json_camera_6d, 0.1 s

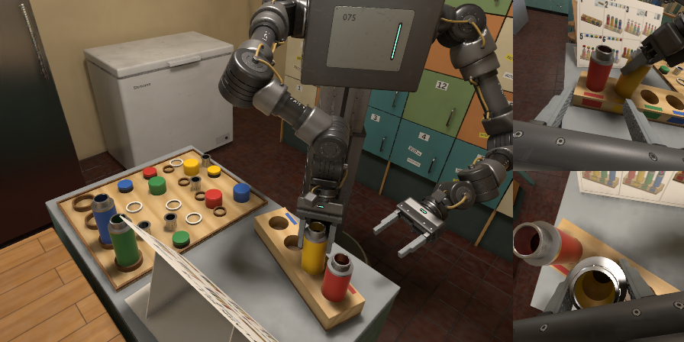R 146 186 873, -12 98 17, -95 -16 26, 60. L 330 172 857, -84 53 -15, -46 -52 72, 74. Base. Camera 1550, 3 -82 -57
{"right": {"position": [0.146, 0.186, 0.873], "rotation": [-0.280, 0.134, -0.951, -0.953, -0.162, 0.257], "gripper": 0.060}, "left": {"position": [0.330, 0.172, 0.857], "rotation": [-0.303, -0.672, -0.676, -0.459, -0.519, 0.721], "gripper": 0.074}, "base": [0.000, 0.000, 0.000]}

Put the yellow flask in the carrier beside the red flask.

{"right": {"position": [0.150, 0.198, 0.881], "rotation": [-0.261, 0.134, -0.956, -0.952, -0.199, 0.232], "gripper": 0.050}, "left": {"position": [0.331, 0.172, 0.857], "rotation": [-0.301, -0.672, -0.676, -0.459, -0.519, 0.721], "gripper": 0.074}, "base": [0.000, 0.000, 0.000]}
